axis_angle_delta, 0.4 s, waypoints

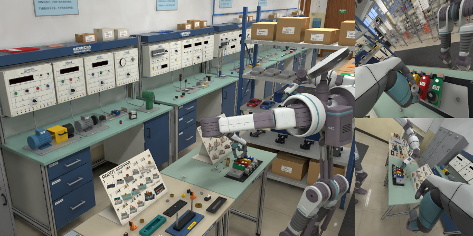R 597 -401 384, 0 0 -100, 17 99 0, 22, tips 24 29 133, 25 88 135, 9 54 92. L 513 161 111, -1 0 -100, 35 94 0, 15, tips 20 -33 153, 25 -81 155, 9 -55 87. Base. Camera -1105 1653 1169, 81 -49 -34, -52 -86 0

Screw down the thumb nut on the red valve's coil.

right position: 0.0 0.0 0.0; gripper: 2.2; thumb: 0.0 0.0 0.0; index: 0.0 0.0 0.0; middle: 0.0 -0.1 0.0
left position: 0.0 0.0 0.0; gripper: 0.0; thumb: 0.0 -1.8 -0.4; index: 0.1 1.8 -0.4; middle: 0.0 0.0 0.0
base: 0.0 0.0 0.0
